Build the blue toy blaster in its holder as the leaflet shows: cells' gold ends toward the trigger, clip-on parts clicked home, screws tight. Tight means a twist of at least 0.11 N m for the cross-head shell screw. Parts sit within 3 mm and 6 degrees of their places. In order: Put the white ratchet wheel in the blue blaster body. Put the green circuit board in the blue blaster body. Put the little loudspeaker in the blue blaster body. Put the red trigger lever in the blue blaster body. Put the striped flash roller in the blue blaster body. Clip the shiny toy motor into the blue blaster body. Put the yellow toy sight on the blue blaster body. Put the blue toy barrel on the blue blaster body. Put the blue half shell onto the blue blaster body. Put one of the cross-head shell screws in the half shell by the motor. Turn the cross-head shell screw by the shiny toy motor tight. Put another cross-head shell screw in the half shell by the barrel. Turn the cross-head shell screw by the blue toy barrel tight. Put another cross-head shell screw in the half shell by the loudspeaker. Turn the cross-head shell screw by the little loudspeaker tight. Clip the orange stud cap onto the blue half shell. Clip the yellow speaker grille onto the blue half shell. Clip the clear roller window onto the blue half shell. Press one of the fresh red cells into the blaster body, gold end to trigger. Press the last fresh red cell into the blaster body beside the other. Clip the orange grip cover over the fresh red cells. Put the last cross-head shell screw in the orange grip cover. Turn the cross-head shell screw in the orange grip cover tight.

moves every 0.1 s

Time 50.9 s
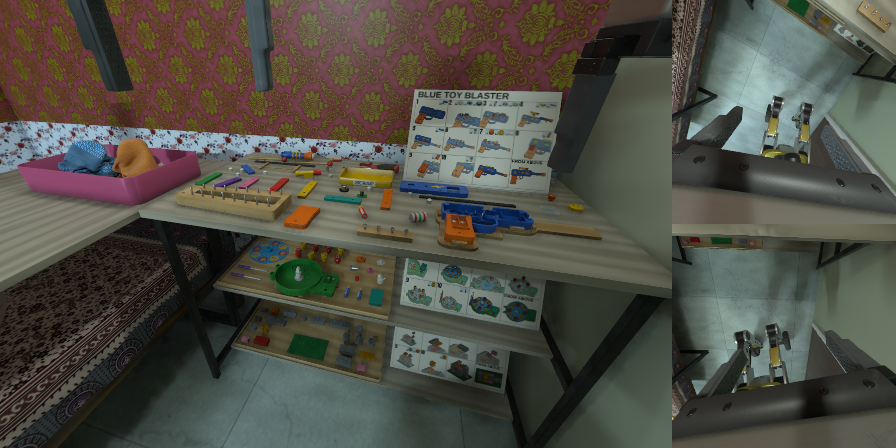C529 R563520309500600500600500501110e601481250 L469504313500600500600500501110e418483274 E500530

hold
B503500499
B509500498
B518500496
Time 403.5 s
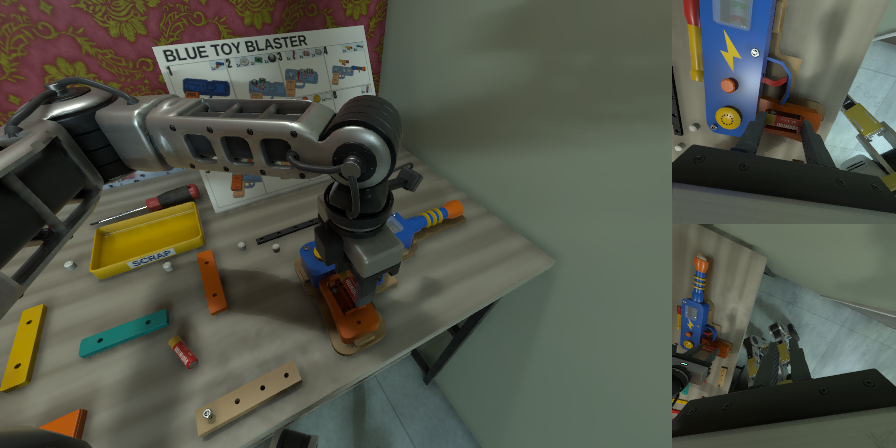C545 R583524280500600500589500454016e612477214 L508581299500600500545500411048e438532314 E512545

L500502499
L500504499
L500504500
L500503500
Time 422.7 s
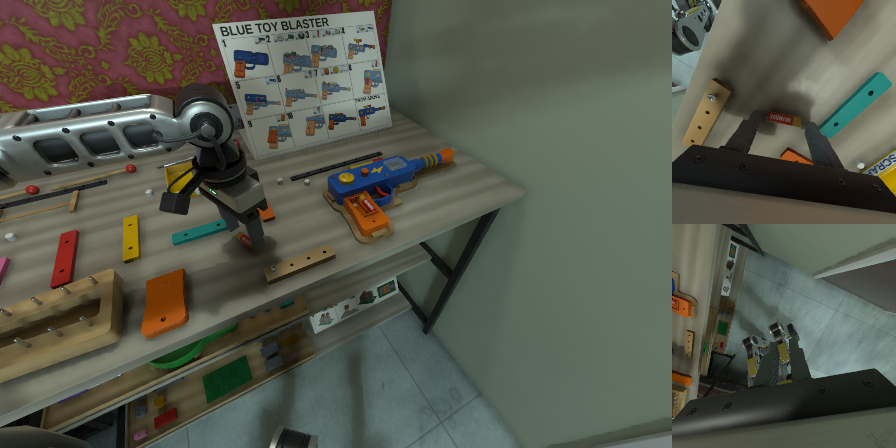C545 R580524284500600500589500454016e608478218 L459589332500600500422500563062e395534298 E512545

L500505500
L500504500
hold
hold
hold
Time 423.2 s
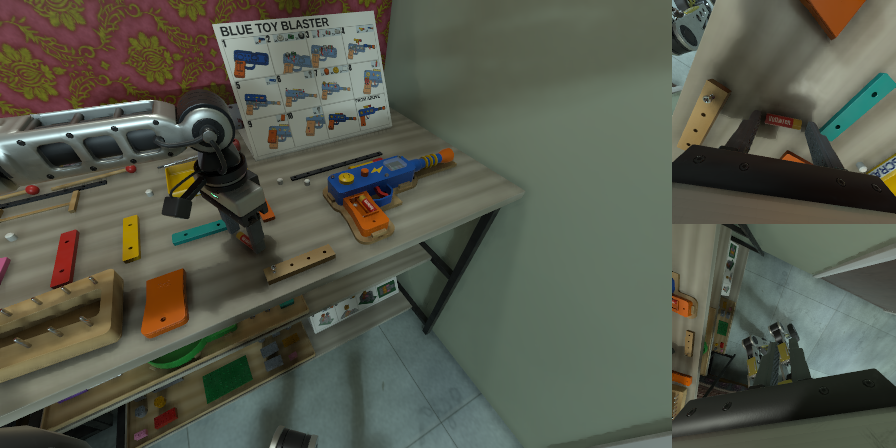C545 R580524284500600500589500454016e608478218 L459591332500600500422500563062e395534298 E512545

L500500500500500500496
hold
L500500500500500500496
hold
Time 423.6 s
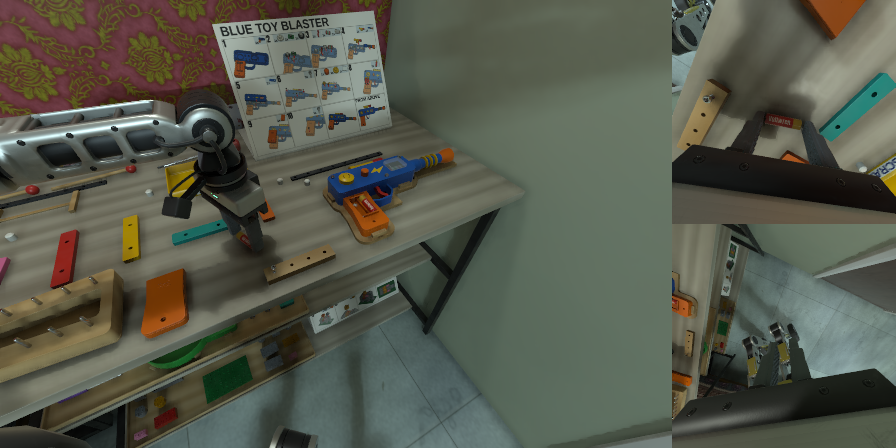C545 R580524284500600500589500454016e608478218 L459591332500600500422500563054e395534298 E512545

L500500500500500500496
hold
L500500500500500500496
hold
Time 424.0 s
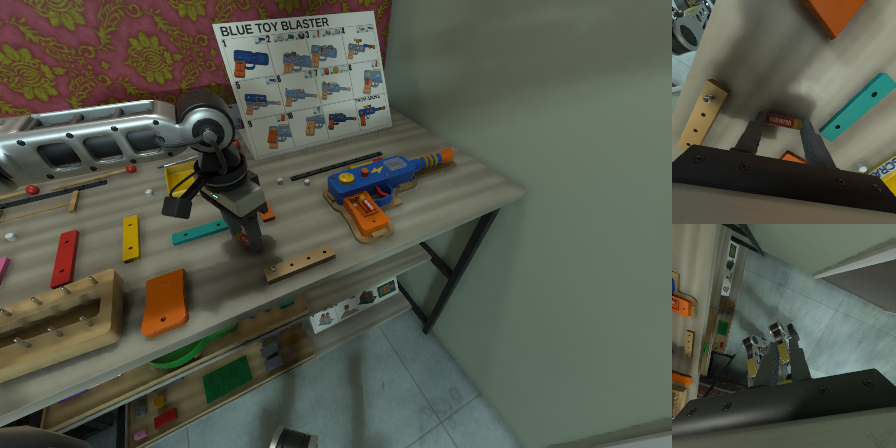C545 R580524284500600500589500454016e608478218 L459591332500600500422500563048e395534298 E512545

L500500500500500500496
hold
L500500500500500500496
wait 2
L503490501
L508480502
L516475504500504500500
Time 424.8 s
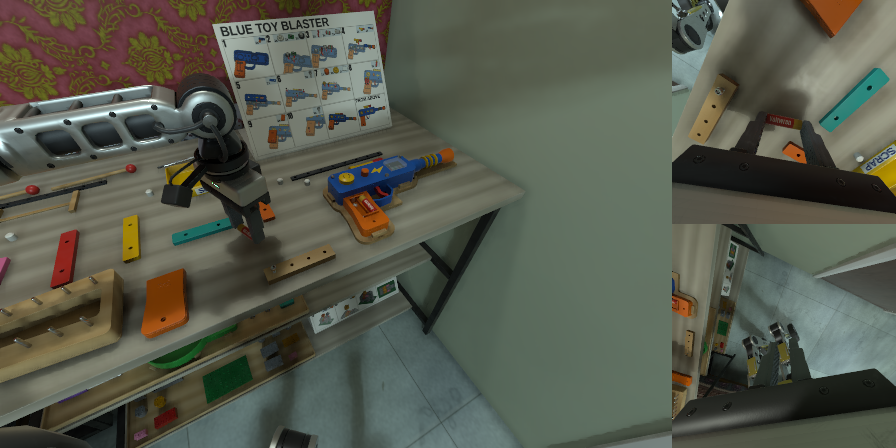C545 R580524284500600500589500454016e608478218 L461585332500600500423500564048e396533299 E512545

L524475506500508500500
L531479508500509500500
L536486509500510500500
L538494511500510500500
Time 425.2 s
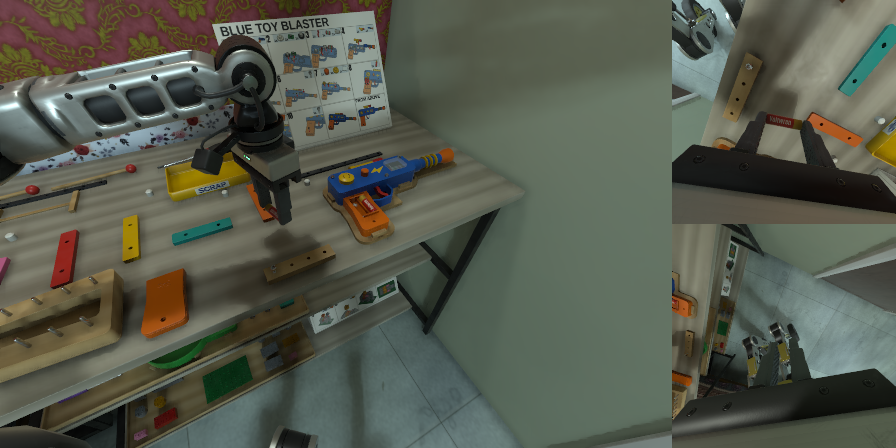C545 R580524284500600500589500454016e608478218 L475577336500600500433500574048e407530307 E512545

L539498512500510500500
L538499512500510500500
L538498512501510500500
L538499512501510500500e537495511
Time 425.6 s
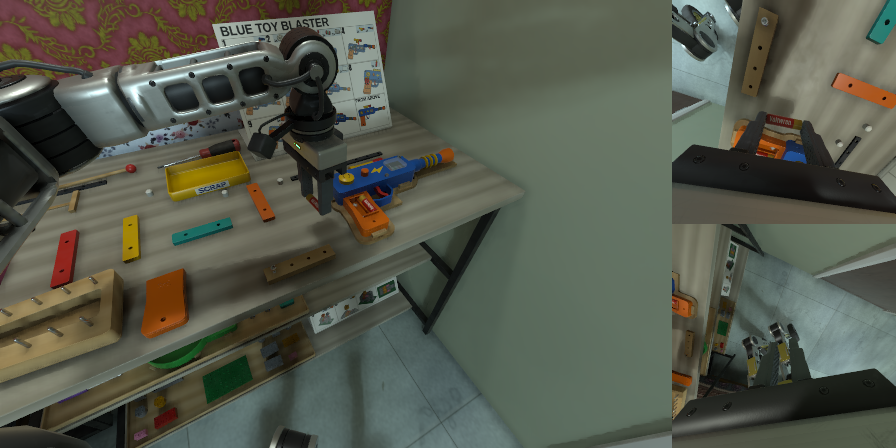C545 R580524284500600500589500454016e608478218 L492576341499600500445500584048e424530315 E512545

L539501512500510500500e538495509
L538505513500508499500
L534509513501505499500
L524511511
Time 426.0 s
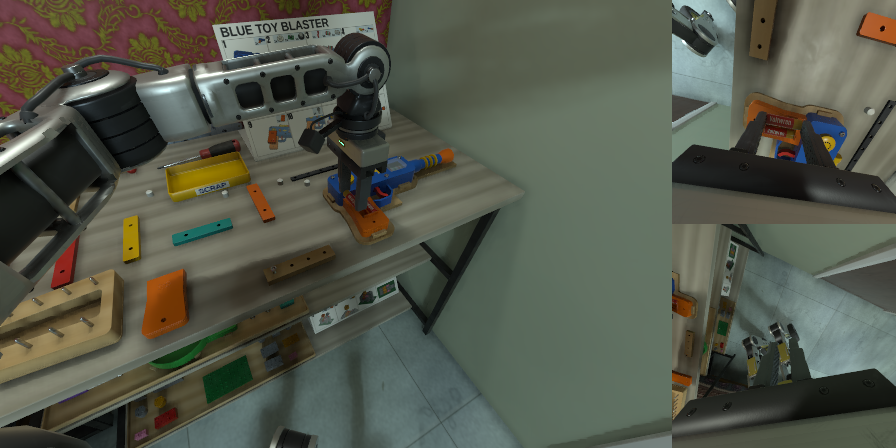C545 R580525284500600500589500454016e608478218 L508579347500600500454500589048e441529318 E512545

L515510507
L507506504
L502502501500500500500
hold
hold
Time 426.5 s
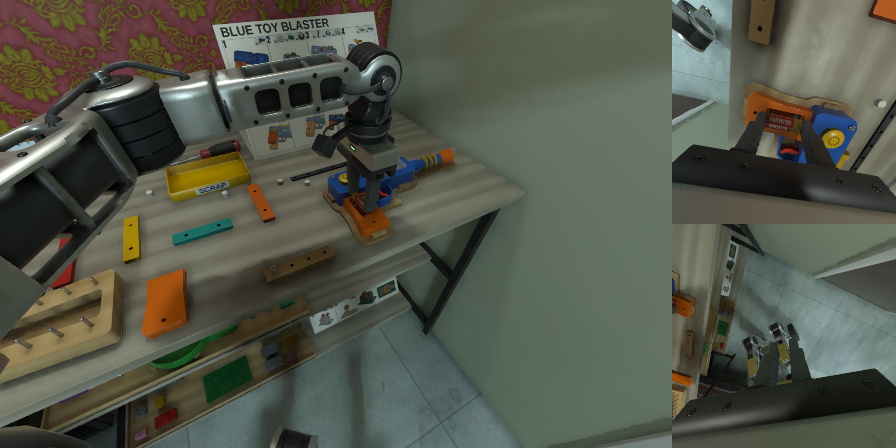C545 R580525284500600500589500454016e608478218 L511582348500600500454500589048e446530318 E512545

hold
L499500500
L499501500
L500502500
L500503500
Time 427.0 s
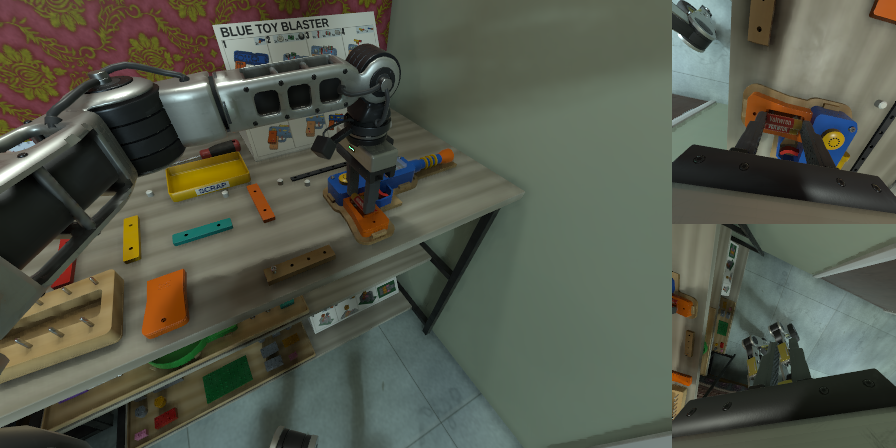C545 R580525284500600500589500454016e608478218 L511582348500600500454500589048e445531318 E512545

L500503500
L500503500
L500503500
L500503500
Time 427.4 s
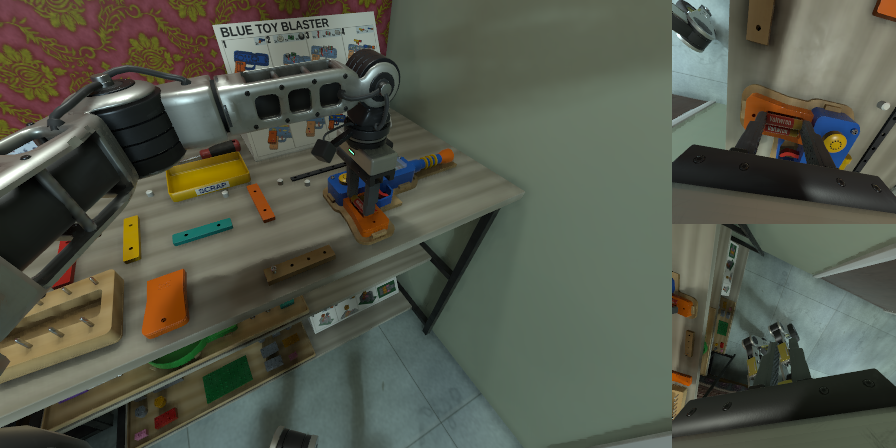C545 R580525284500600500589500454016e608478218 L510584348500600500454500589048e445531318 E512545

L500502500
L500502500
L500501500
hold
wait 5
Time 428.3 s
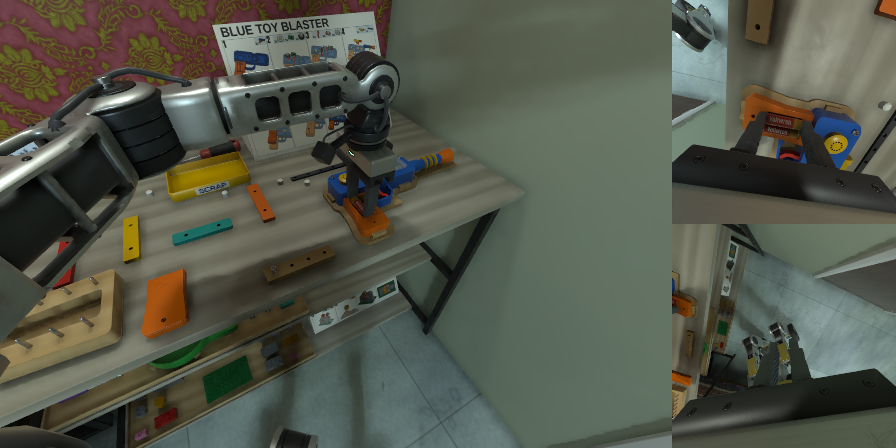C545 R580525284500600500589500454016e608478218 L511584348500600500454500589048e445532318 E512545

L500501499500500500515
L500501499500500500505
L500500500500500500496
hold
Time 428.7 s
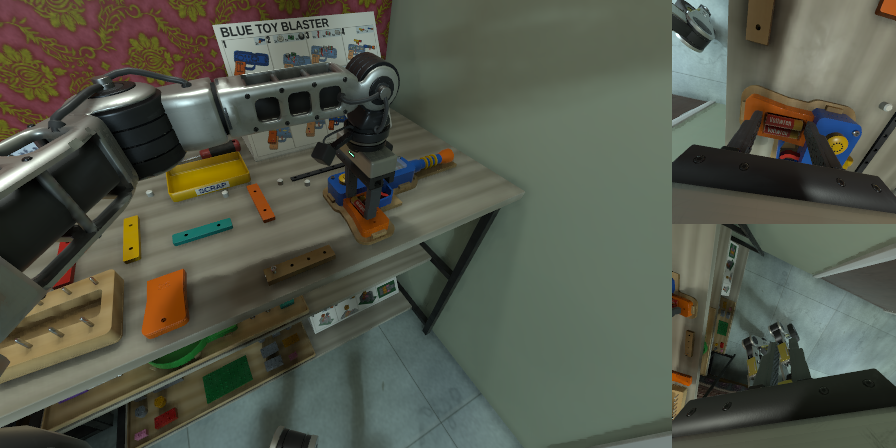C545 R580525284500600500589500454016e608478218 L511584348500600500454500589060e445532318 E512545

L500500500500500500496
hold
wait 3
L500499501
L500497501500500500503
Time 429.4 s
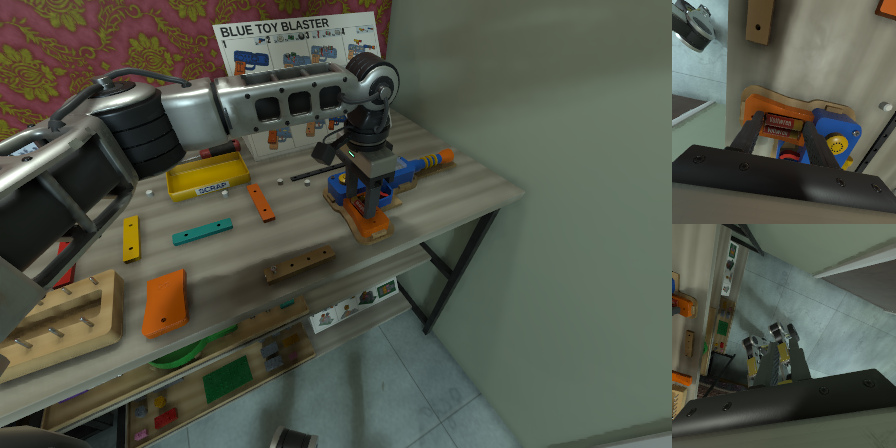C545 R580525284500600500589500454016e608478218 L510584348500600500454500589056e445532318 E512545

L500495500
L500495500500500500495
L501496501
L501497501
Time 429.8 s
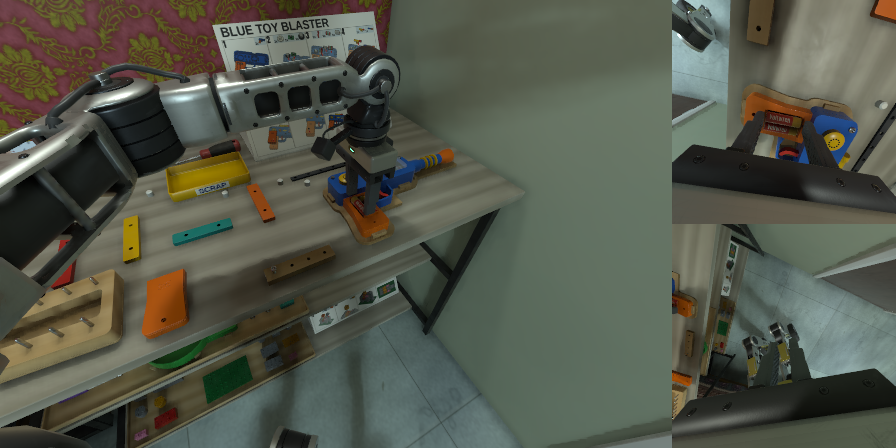C545 R580525284500600500589500454016e608478218 L511582348500600500454500589054e445531318 E512545

hold
hold
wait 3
L500500500500500500496
hold
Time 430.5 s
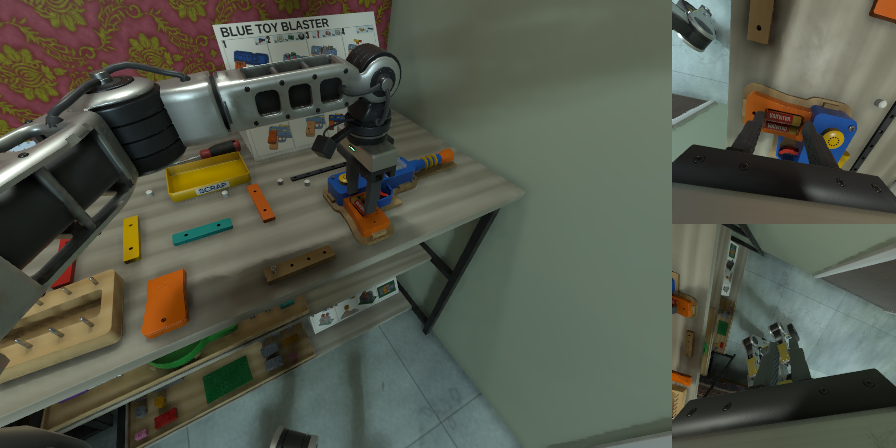C545 R580525284500600500589500454016e608478218 L511582349500600500454500589052e446531318 E512545

L500500500500500500496
L500500500500500500496
L500500499500500500496
L500500499500500500496
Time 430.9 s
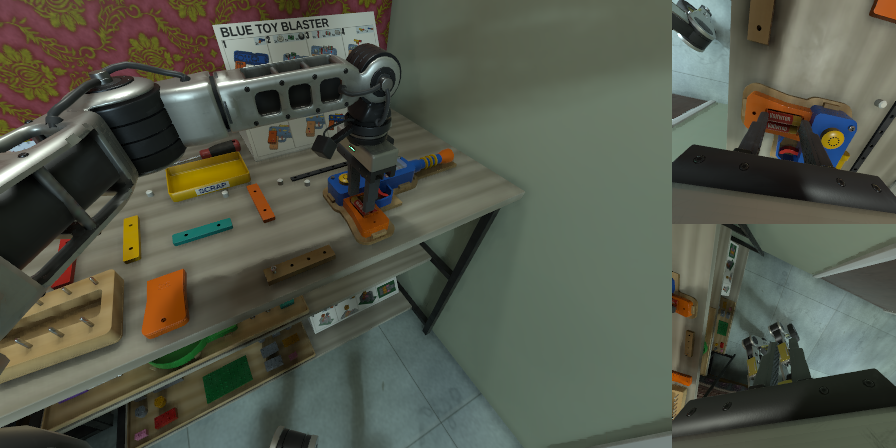C545 R580525284500600500589500454016e608478218 L511582348500600500454500589044e445531318 E512545

L500500500500500500496
L500500501500500500496
L500500500500500500496
L500500500500500500496
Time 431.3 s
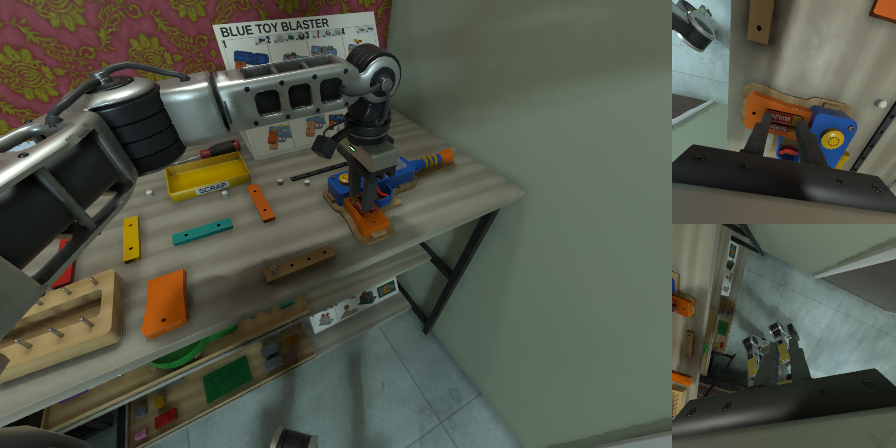C545 R580525284500600500589500454016e608478218 L511582348500600500454500589036e445531318 E512545

L500500500500500500496
L500500500500500500496
L500500500500500500496
L500500500500500500496
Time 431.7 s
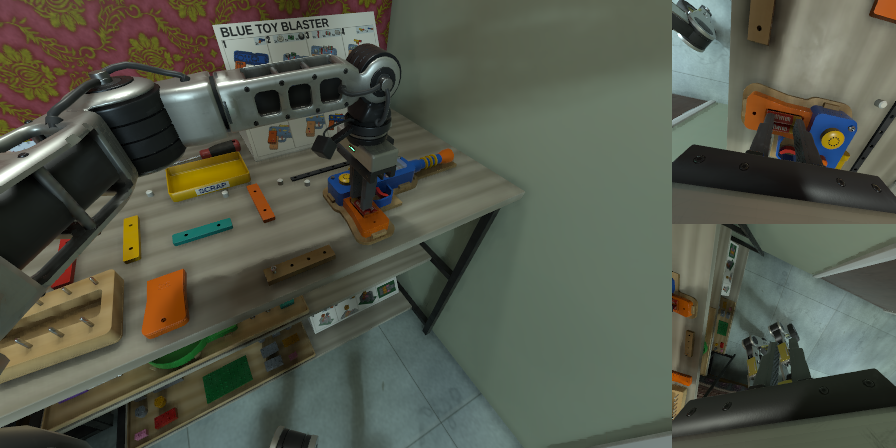C545 R580525284500600500589500454016e608478218 L511582348500600500454500589028e445531318 E512545

L500500500500500500496
L500500500500500500497
hold
hold
L500501500
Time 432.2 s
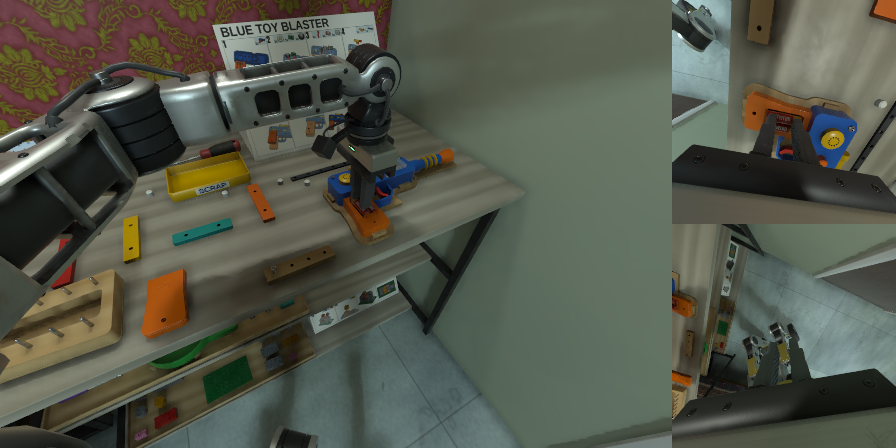C545 R580525284500600500589500454016e608478218 L511582348500600500454500589023e445531318 E512545

hold
L499503500
L499504500
L500504500
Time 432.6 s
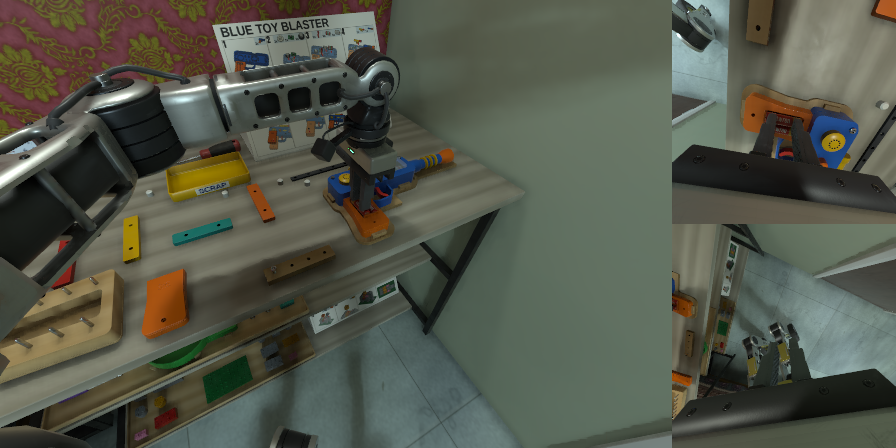C545 R580525284500600500589500454016e608478218 L510583348500600500454500589023e445531318 E512545

L500503500
L500504500
L500505500
L500506500
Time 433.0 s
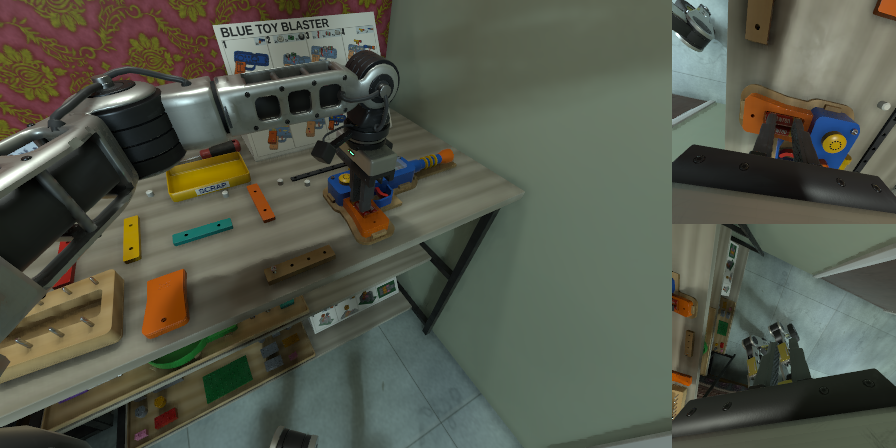C545 R580528283500600500589500454016e608481217 L511587348500600500455500589023e446535318 E512545

L500506500
L500505500
L500505499
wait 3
L498494498499501500540
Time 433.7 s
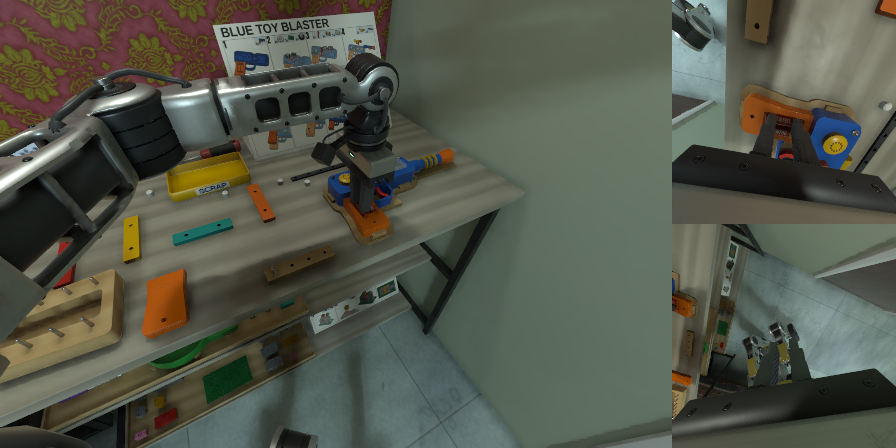C545 R580528283500600500589500454016e608481217 L511588348500600500455500589023e446535318 E512545

L494484496499502500500
L484478492500507500500
L474481487501514500500
L470488485500517500500
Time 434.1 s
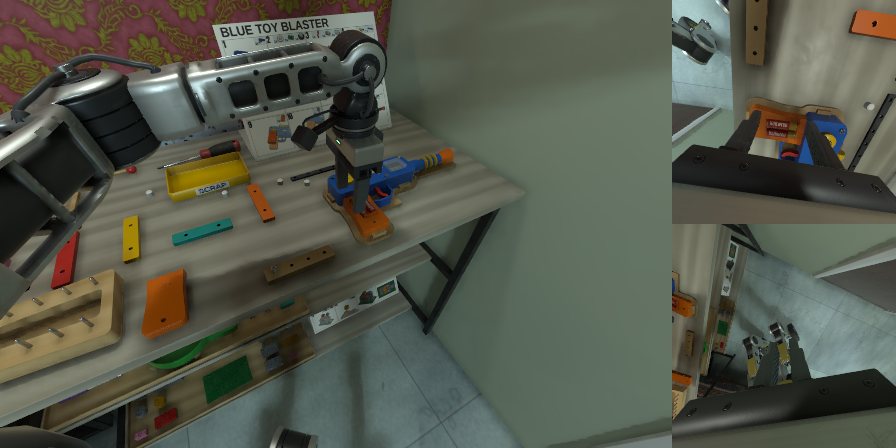C545 R580525284500600500589500454016e608478218 L504577345500600500465500594063e437529317 E512545

L471494484499517500500
L473498483500517500500
L473500483500518500500
L473501484499518501500
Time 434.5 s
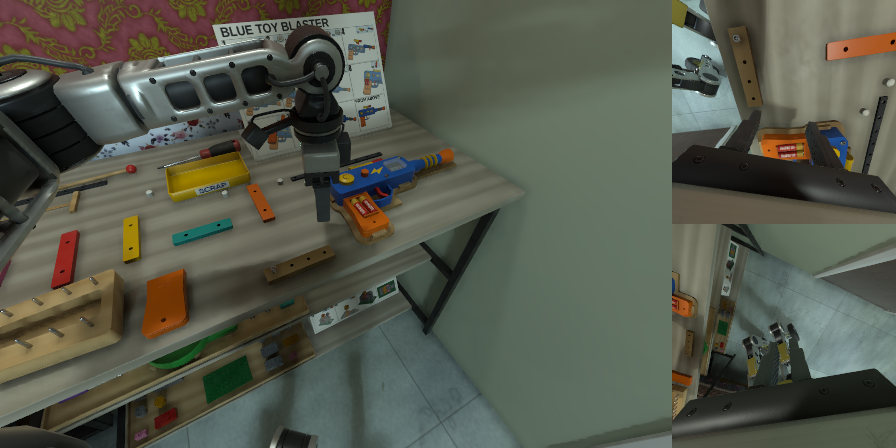C545 R580525284500600500589500454016e608478218 L491576337501600501491499600063e423529314 E512545

L473502485499517501500
L473502484500517500500
L473502484500517500500
L473502484499517500500
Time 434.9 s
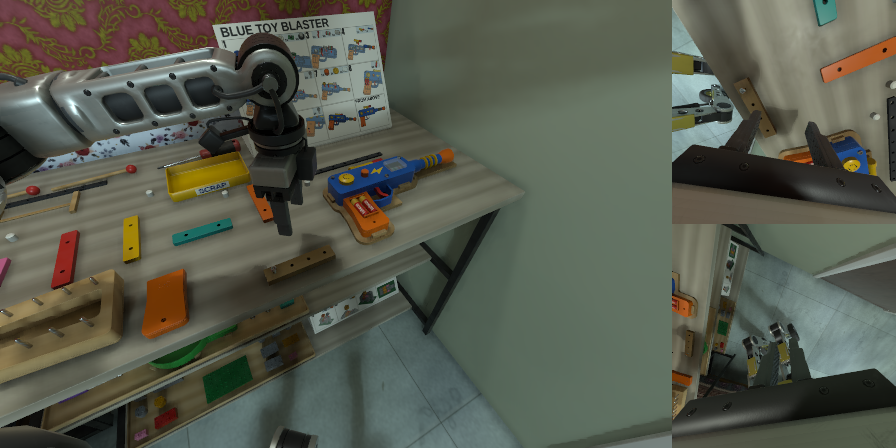C545 R580525284500600500589500454016e608478218 L479576331500600501518499598063e411530309 E512545

L473502484499517501500
L473502484500518501500
L473502485500518500500
L473502485499517500500
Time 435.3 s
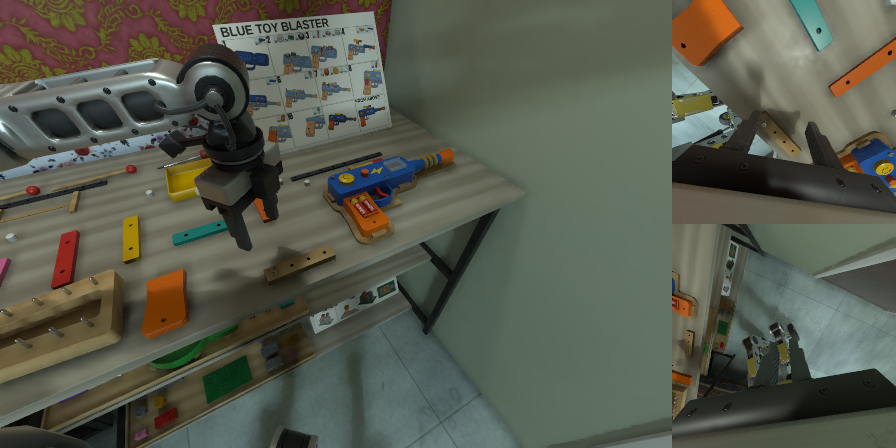C545 R580525284500600500589500454016e608478218 L467577324500600501544499590063e399530302 E512545

L474502486499517500500
L474502485500517500500
L473501484500517500500
L473501484500517501500
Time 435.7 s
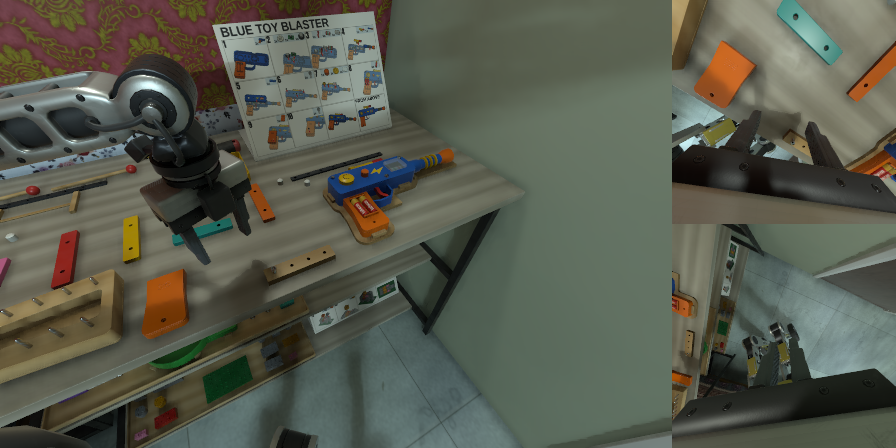C545 R580525284500600500589500454016e608478218 L455578317501600500566499576063e388530291 E512545

L473502484500518501500
L473503484499518500500
L473506484499517500500
L472515485500516500500
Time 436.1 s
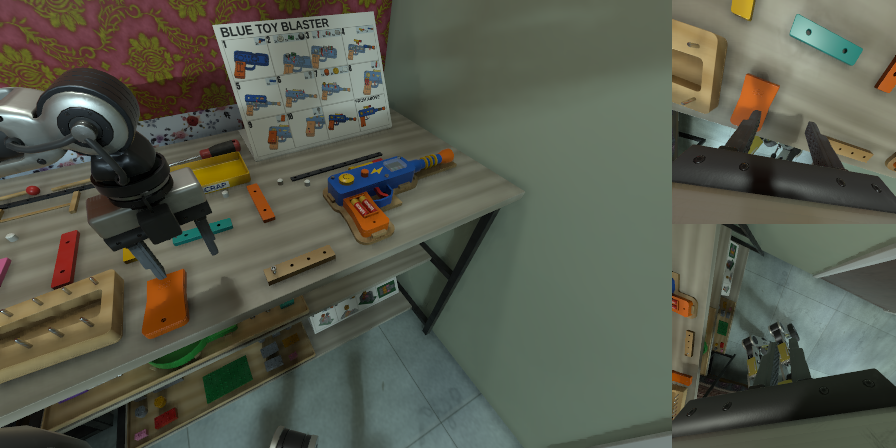C545 R580525284500600500589500454016e608478218 L443579310500600500583500555063e379530278 E512545

L473523486500514500500
L479520488500511501500
L487514491500507501500
L494507495500503500500
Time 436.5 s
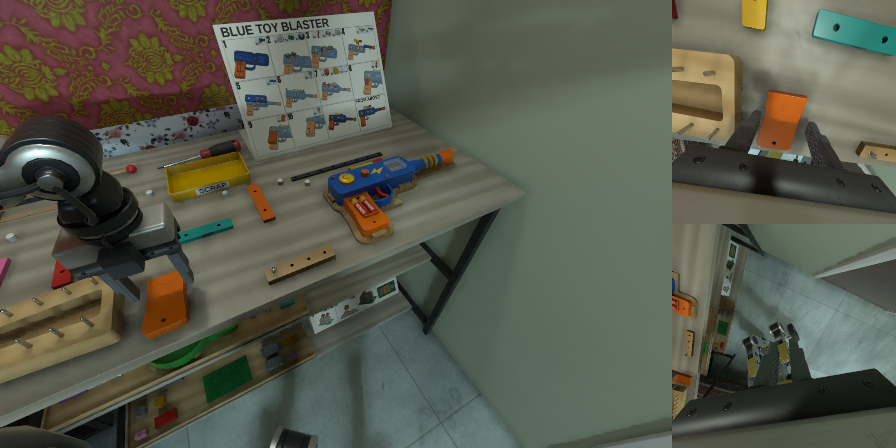C545 R580528283500600500589500454016e608481217 L435591304500600500592500540063e374533265 E512545

hold
hold
hold
L501503500
L501506500
